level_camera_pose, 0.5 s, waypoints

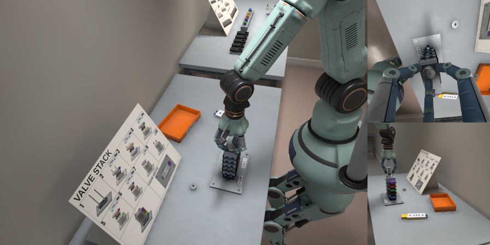R 122 706 623, 1 100 1, -51 0 86, 35, tips 0 -25 146, 22 12 147, -22 13 146. Base. Camera 887, -4 68 73, 100 6 0
R531676406501600501449500586035t500500500i500500500m500500500 B500500500

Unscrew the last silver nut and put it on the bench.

R531676406501600500561499580034t500501500
